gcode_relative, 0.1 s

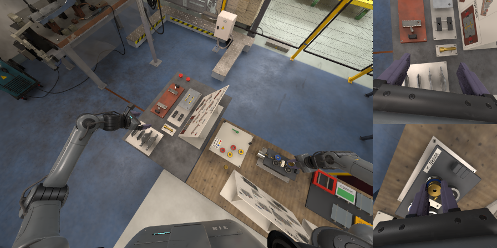R 212 -684 95, 0 0 -100, -99 -15 0, 26. L 524 229 250, 37 -41 -84, -77 -64 -3, 94. Camera 216 -4 932, 36 -3 -93, -8 -100 0

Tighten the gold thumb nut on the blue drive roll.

T1 G91 G1 X0.0 Y0.0 Z0.0 A-0.2 B0.0 C-10.4 S0.0
